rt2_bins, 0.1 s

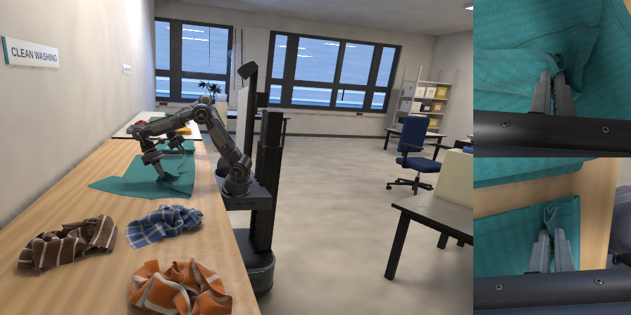R 341 -253 829, -59 0 -81, -81 -1 59, 5. L 457 221 852, -47 28 -84, 52 85 0, 3. Base. Camera 376 1491 1318, -21 -94 -28, -98 20 7

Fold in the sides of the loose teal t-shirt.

0 128 128 128 128 128 128 239 122 130 137 128 128 132 253 128 128 128
